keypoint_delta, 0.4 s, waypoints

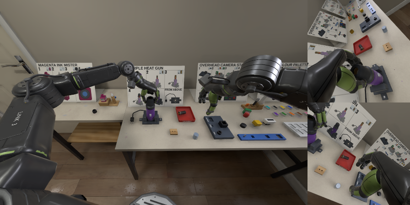R 222 300 323, 0 100 0, 2 0 100, 56, tips 15 11 124, 24 82 125, 7 82 125, -10 41 66, -21 39 59. L -21 381 452, 0 100 0, -98 0 -20, 35, tips 14 -22 124, 24 -72 125, 5 -71 125, -10 -43 56, -22 -42 51. Base. Camera 548, 0 66 76, 100 0 0

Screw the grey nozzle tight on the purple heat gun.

R500500500501500504500500495t500500500i500499500r500500499l499500500 L501500498517500519487500481t504469489i498518495m500517494r500500500l500500500 B499500500
